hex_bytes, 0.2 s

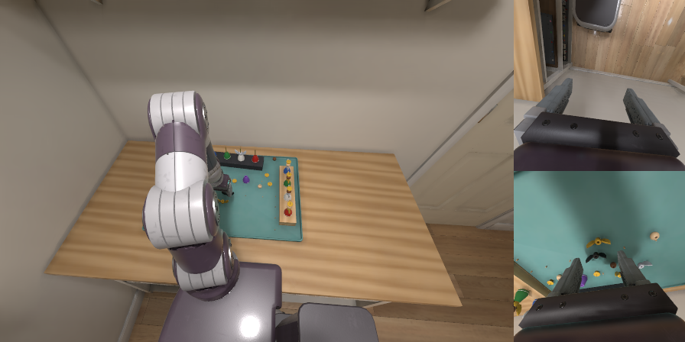R -142 705 445, 3 98 20, -99 0 16, 64. L -468 517 -131, 0 100 0, -7 0 -100, 94. Base. Head -86 52. Camera 1592, 0 79 61, 100 0 0

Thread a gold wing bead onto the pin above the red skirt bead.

8338048C5800800800505800800800800800800000800800800800800
